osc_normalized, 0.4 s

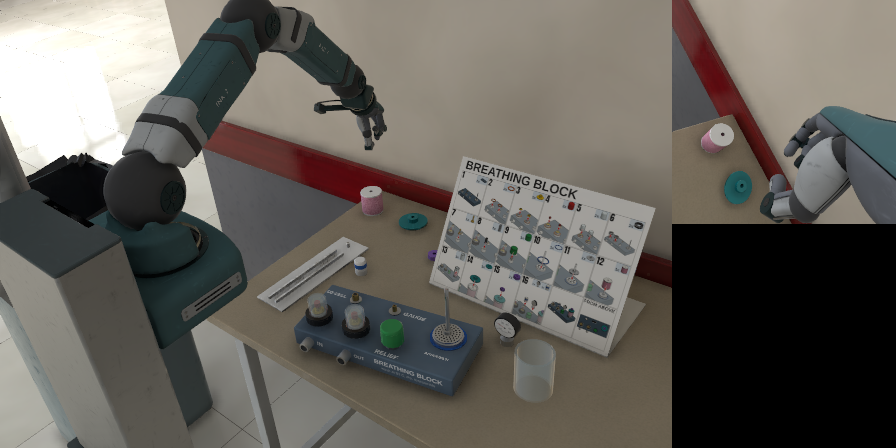R 749 156 258, 3 -10 -99, 94 34 -1, 16, tips 17 25 106, 17 68 108, 6 43 74. Base. Camera -354 -816 996, 58 61 -54, 66 -74 -12

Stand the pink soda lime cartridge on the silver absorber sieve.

[0.272, 0.378, 0.033, -0.067, -0.036, 0.201, 0.67, 0.000, 0.000, 0.000, 0.000, 0.000, 0.000, 0.000, 0.000, 0.000, 0.000, 0.000, 0.000]
